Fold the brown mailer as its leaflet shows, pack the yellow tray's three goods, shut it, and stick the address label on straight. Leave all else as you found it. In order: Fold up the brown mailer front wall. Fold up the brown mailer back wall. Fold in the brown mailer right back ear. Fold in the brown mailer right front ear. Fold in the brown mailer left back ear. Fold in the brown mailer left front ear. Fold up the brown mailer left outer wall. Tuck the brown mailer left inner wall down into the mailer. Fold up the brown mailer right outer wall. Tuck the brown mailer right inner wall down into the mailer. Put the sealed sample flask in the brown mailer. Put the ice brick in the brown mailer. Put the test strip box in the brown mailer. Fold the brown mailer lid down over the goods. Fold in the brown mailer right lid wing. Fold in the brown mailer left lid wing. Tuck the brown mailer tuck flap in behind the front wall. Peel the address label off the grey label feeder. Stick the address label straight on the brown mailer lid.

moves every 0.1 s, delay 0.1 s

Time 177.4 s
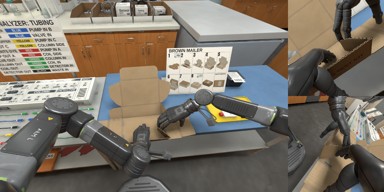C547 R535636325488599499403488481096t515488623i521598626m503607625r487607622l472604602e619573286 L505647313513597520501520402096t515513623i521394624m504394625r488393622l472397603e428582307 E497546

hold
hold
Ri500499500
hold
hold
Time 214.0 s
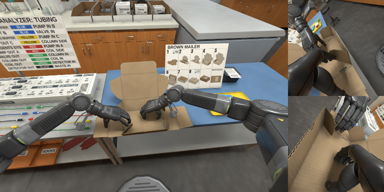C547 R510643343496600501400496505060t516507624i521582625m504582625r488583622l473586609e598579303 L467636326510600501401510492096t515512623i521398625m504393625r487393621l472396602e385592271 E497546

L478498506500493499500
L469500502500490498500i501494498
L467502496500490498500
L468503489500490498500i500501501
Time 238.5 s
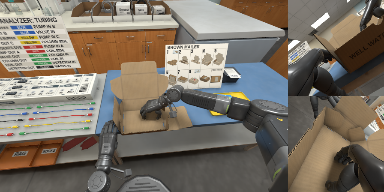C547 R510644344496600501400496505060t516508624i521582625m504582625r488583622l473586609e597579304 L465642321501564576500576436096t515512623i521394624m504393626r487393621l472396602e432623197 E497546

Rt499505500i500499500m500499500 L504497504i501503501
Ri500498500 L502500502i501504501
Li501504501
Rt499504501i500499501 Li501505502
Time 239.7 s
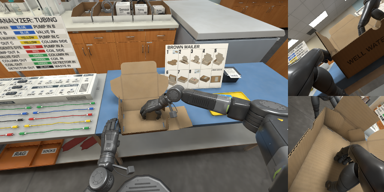C547 R510643344496600501400496505059t516508624i521582626m504582625r488583622l473586609e597579304 L467641322500566575499575434096t515512623i521402626m504393626r487393621l472396602e431624199 E497546

Rm500501500
Ri500501500
Li500501500
hold
Rt499504500i500499500
Rt499505500
Li501501500
hold
Rt499504500
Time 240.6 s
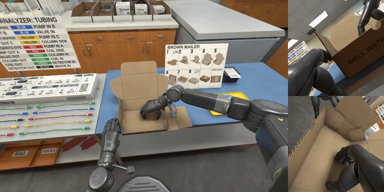C547 R510644344496600501400496505059t516508624i521582625m504582625r488583622l473586609e597579304 L467641322500566575499575434096t515512623i521404626m504393626r487393621l472396602e431624199 E497546

hold
Rt499503500 Li500501501
hold
Li500502501
Rt499502501i500500501
Li501501500
Li501500500
Rt499503500 Li501499500
Rt499504500
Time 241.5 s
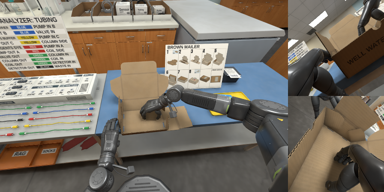C547 R510643344496600501400496505059t516508624i521581626m504582625r488583622l473586609e597579304 L467641322500566575499575434096t515512623i521404627m504393626r487393621l472396602e431624199 E497546

Li501498499
Li501497499
hold
Li501499500
hold
Rt499503501 Li500499500
hold
Li500498499
Rt499504500 Li501497499
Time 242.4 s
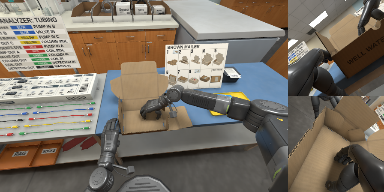C547 R510643344496600501400496505059t516508624i521582626m504583625r488583622l473586609e597579304 L467641322500566575499575434096t515512623i521402626m504393626r487393621l472396602e431624199 E497546

Rt499506500i500499500m500499500
Rt499508500i500498500 Li501500500
hold
Rt499507500
Rt499506500i500499500 Li501501501
Rt499505500
hold
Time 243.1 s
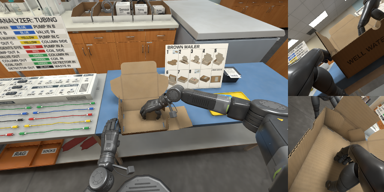C547 R510643344496600501400496505059t516508624i521582626m504582625r488583622l473586609e597579304 L467641322500566575499575434096t515512623i521402626m504393626r487393621l472396602e431624199 E497546

Rt499504500 Li500499499
Li500498499
Rt499503500i501500500 Li500496498
Li501497499
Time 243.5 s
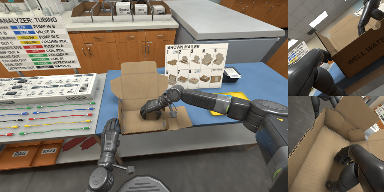C547 R510643344496600501400496505059t516508624i521581626m504582625r488583622l473586609e597579304 L467641322500566575499575434096t515512623i521402626m504393626r487393621l472396602e431624199 E497546

Li501499500
Ri500501500m500501500 Li501501501
Rt499503500 Li501502501
Li501500500
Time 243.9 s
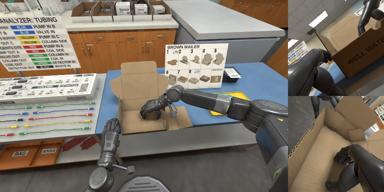C547 R510643344496600501400496505059t516508624i521582625m504582625r488583622l473586609e597579304 L467641322500566575499575434096t515512623i521401626m504393626r487393621l472396602e431624199 E497546

hold
Rt499502501
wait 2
Rt499503500 Li500501500
Rt499504500i500499500m500499500
Rt499505500
hold
Rt499504500
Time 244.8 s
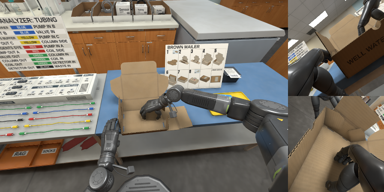C547 R510644344496600501400496505060t516508624i521582625m505582625r488583622l473586609e597579304 L467641322500566575499575434096t515512623i521403626m504393626r487393621l472396602e431624199 E497546

Ri501500500
Rt499503500m501500500 Li501500500
Li501501500
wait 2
Rt499502501i500501500m499500500 Li501501501
hold
Li500502501
Rt499503500
Rt499504500i500499500 Li500501500
Li501500500
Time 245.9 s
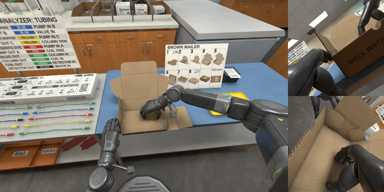C547 R510644344496600501400496505059t516508624i521582625m504582625r488583622l473586609e597579304 L467641322500566575499575434096t515512623i521404627m504393626r487393621l472396602e431624199 E497546

Li501499499
hold
Rt499503500i500500501
Li501497500
Li501498500
Rt499503501i500501500
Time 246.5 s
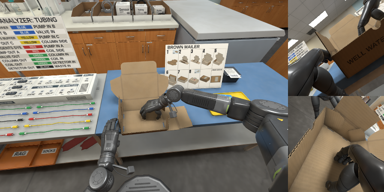C547 R510643344496600501400496505059t516508624i521582626m504582625r488583622l473586609e597579304 L467641322500566575499575434096t515512623i521403626m504393626r487393621l472396602e431624199 E497546

Li500501500
Rt499502501 Li500499500
Li500499500
Rt499504500i501500500
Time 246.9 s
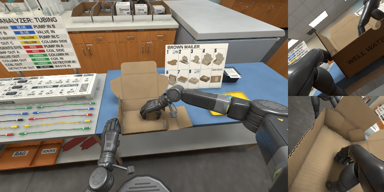C547 R510643344496600501400496505059t516508624i521582625m504582625r488583622l473586609e597579304 L467641322500566575499575434096t515512623i520402626m504393626r487393621l472396602e431624199 E497546

Rt499505500i500499500 Li501500500
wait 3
Rt499504500
hold
Li501499500
Ri501500500
Rt499503500 Li501498500
Li500498499
hold
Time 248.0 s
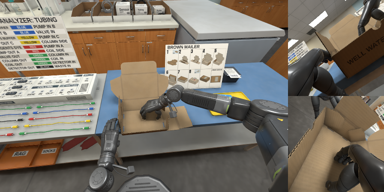C547 R510644344496600501400496505060t516508624i521582625m504582625r488583622l473586609e597579304 L467641322500566575499575434096t515512623i521400626m504393626r487393621l472396602e431624199 E497546

Li500498499
Rt499502501 Li501495498
Li501493497
Li502491497
Rt499503500 Li502490497
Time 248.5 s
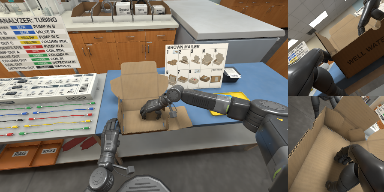C547 R510643344496600501400496505059t516508624i521582625m504582625r488583622l473586609e597579304 L467641322500566575499575434096t515512623i520402626m504393626r487393621l472396602e431624199 E497546

Rt499504500 Li502490496
Li501491496
Li501493497
hold
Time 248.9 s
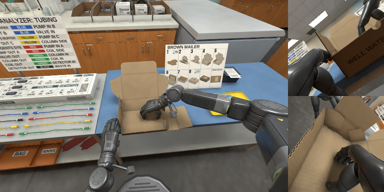C547 R510644344496600501400496505060t516508624i521582625m504582625r488583622l473586609e597579304 L467641322500566575499575434096t515512623i521395624m504393626r487393621l472396602e431624199 E497546

Rt499503500
hold
Li501494497
Rt499502501
hold
hold
Rt499503500
Rt499504500
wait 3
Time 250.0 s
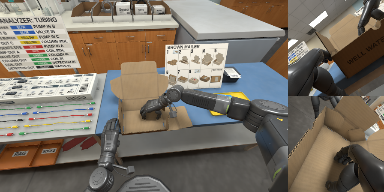C547 R510644344496600501400496505060t516508624i521582625m504582625r488583622l473586609e597579304 L467641322500566575499575434096t515512623i521394624m504393626r487393621l472396602e431624199 E497546

Rt499503500
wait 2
Rt499502501
hold
Li502495498
Rt499503500
Rt499504500
L500499502500501500500
L499499502500503500500
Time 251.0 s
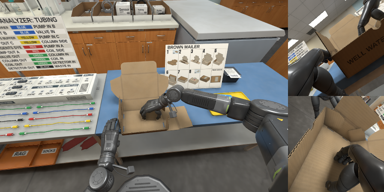C547 R510644344496600501400496505060t516508624i521582625m504582625r488583622l473586609e597579304 L467641322500566575499575434096t515512623i521393624m504393626r487393621l472396602e431624199 E497546

L497500503501506500500
Rt499503500 L495500503502510500500
L493500503502513500500i501496499
L493500504502515500500
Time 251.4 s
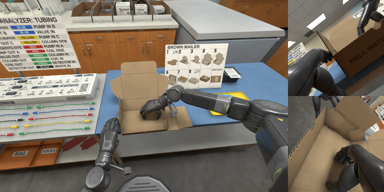C547 R510644344496600501400496505060t516508624i521582625m504582625r488583622l473586609e597579304 L466641323508565576493576435096t515512623i522393624m504393626r487393621l472396602e423623201 E497546

Rt499502501 L493499505503515499500i500498499e492498500
L494499506503515499500e524504492
Ri500501500 L494500504501514499500i501500500e532506493
L494499504501514500500i501501501
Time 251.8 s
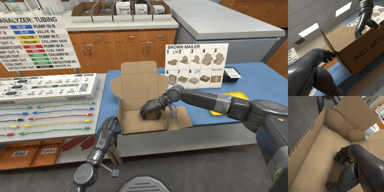C547 R510643344496600501400496505060t516507624i521581625m504582625r488583622l473586609e598579304 L464641324522562575483578440096t515513623i521391623m504393626r487393621l472396602e423623200 E497546

Rt499503500 L494498504501515500500i501501501
Rt499504500i500499500 L494494505501515500500
L494490505499514500500i501501500
L495487505499514501500
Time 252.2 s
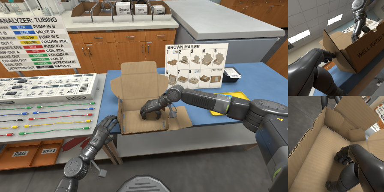C547 R510644344497600501400496505060t516508624i521582625m504582625r488583622l473586609e597579304 L462639325538561570470579446096t515513623i521394624m504393626r487393621l472396602e419623205 E497546

L495485504498514502500
L495483504495511504500
Rt499504500 L496480503491508507500
Rt499503500i500500501 L497480501490506508500i500499500e435462530
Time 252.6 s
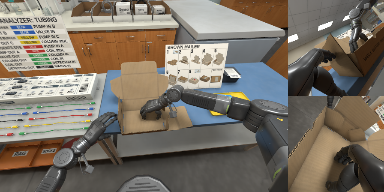C547 R510644344496600501400496505060t516508624i521582625m504582625r488583622l473586609e597579304 L460633325546566559459575448096t515513623i521395624m504393626r487393621l472396602e400617214 E497546

L499479499490504508500e458472523
Ri500501500 L500480498489501508500i500499499e488492513
Rt499503501 L500482499489498508500
L500484500489495508500i500500499
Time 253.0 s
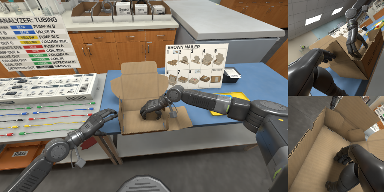C547 R510644343496600501400496505060t516507624i521581625m504582625r488583622l473586609e598579304 L460626324540579547448562441096t515512623i521395624m504393626r487393621l472396602e391611220 E497546

L502486499490494508500i500501500
L507488497492491506500i500503501
Rt499504500 L511491495494488504500i500504502
Rt499505500i500500501 L513494495497486502500i500505502
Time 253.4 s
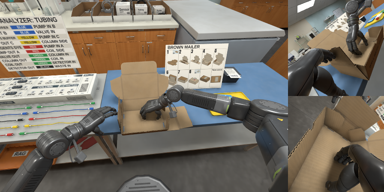C547 R510644343497600501400497505060t516508624i521582625m504582625r488583622l473586609e598579304 L460622322529587541448550430096t515512623i521397624m504393626r487393621l472396602e397616222 E497546

Ri500499500 L513497496498486501500i500506502
L514499496500486501500i501505501
Ri500499500 L514501497500486500500i501504501
L515501498501486500500
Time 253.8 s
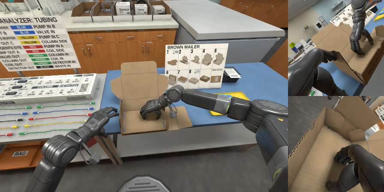C547 R510644343496600501400496505059t516508624i521582625m504582625r488583622l473586609e597579304 L465620320519588543464547419096t515512623i520404626m504393626r487393621l472396602e418627218 E497546

Rt500504500 L515501500502486500500e545510487
Rt500503500i500500501 L516503501503486500500i501500500e538505487
L515504502503487500500e531502487
L513504503503490499500i501498500e526500489
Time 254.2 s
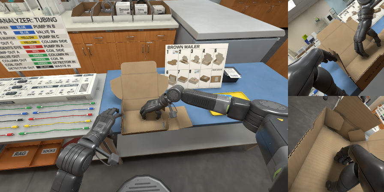C547 R510643344496600501400496505059t516508624i521582626m504582625r488583622l473586609e597579304 L470621320510587549481550415096t515512623i520406627m504393626r487393621l472396602e434629213 E497546

L509503503502493500500i501498500e519500493
Rt499502501 L505502503501496500500e510500497
Ri500501500 Le503500499
Li501497499
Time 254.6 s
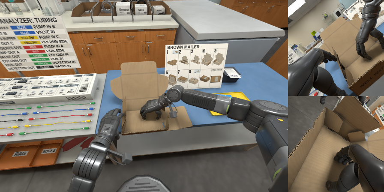C547 R510644344496600501400495504059t516508624i521582626m504582625r488583622l473586609e597579304 L472622321506585552489552415096t515512623i521405627m504393626r487393621l472396602e439630211 E497546

Rt499503500i500500499
Rt499504500 Li501497499
Li501498500
Li501499500
hold
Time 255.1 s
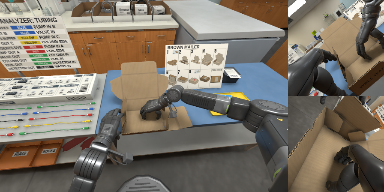C547 R510644344497600501400496505060t516508624i521582625m504582625r488583622l473586609e597579304 L472622321506585552489552415096t515512623i521403626m504393626r487393621l472396602e439630211 E497546

Li501498499
Li501498500
Li501499500
hold
Rt499503500 Li501498499
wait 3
Li501499500
Rt499503501 Li501500500
Li501501500
Rt499502501
Rt500503500 Li501502501
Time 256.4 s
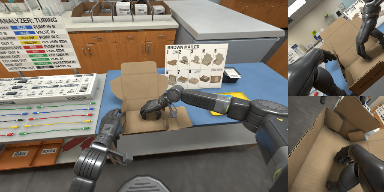C547 R510644344497600501400497505060t516508624i521582625m504582625r488583622l473586609e597579304 L472622321506585552489552415096t515512623i521402626m504393626r487393621l472396602e439630211 E497546

Rt500504500
Li501503501
hold
Li500503501
Rt499503501 L500501501
hold
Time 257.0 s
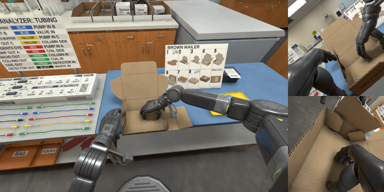C547 R510644344496600501400496504060t516508624i521582625m504582625r488583622l473586609e597579304 L472622321506585552489552416096t515512623i520403627m504393626r487393621l472396602e439630211 E497546

Li501501500
Rt500504500 Li501500500
Rt500505500 Li501499499
Ri500499500
Li501499500
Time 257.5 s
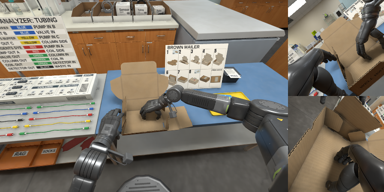C547 R510644344497600501400497505059t516508624i521582625m504583625r488583622l473586609e597579304 L472622321506585552489552415096t515512623i520402626m504393626r487393621l472396602e439629211 E497546

Rt499504500 Li501499500
Li501500500
Rt499503501
Ri500500501
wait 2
Rt500505500i500499500 Li501501501
Rt500506500m500499500
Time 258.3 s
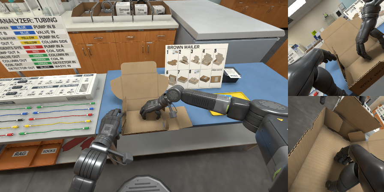C547 R510644344496600501400496505059t516508624i521581626m504582625r488583622l473586609e597579304 L472622321506585552489552415096t515512623i521402626m504393626r487393621l472396602e439629211 E497546

Rt500507500 Li501502500
Rt500506500 Li501501500
Rt500505500 Li501500500
Rt499504500i500499500m500501500 Li501502501
Rt499503500 Li501501500
Li501499500
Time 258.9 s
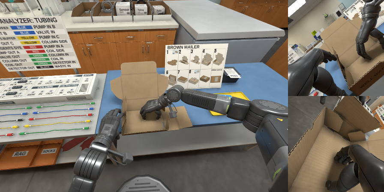C547 R510644344496600501400496505059t516508624i521582625m504582625r488583622l473586609e597579304 L472622321506585552489552415096t515512623i521403626m504393626r487393621l472396602e439629211 E497546

Rt499503500i500501500 Li501498499
hold
Rt499502500
Li501501501
hold
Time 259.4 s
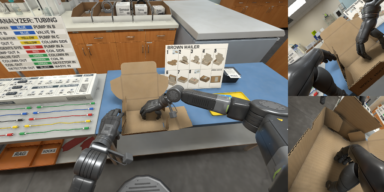C547 R510644344496600501400496505059t516508624i521582625m504582625r488583622l473586609e597579304 L472622321506585552489552415096t515512623i521402626m504393626r487393621l472396602e439629211 E497546

Li501501500
Li501499499
Li501497499
hold
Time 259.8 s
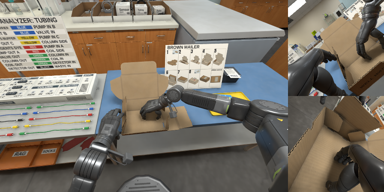C547 R510644344496600501400496505059t516508624i521582625m504582625r488583622l473586609e597579304 L472622321506585552489552415096t515512623i521401626m504393626r487393621l472396602e439629211 E497546

Li501499500
L500500502i501499499
L501500504e498502504
L503501505500499500500i501500500e496502506
L504501506i500501501e496502507
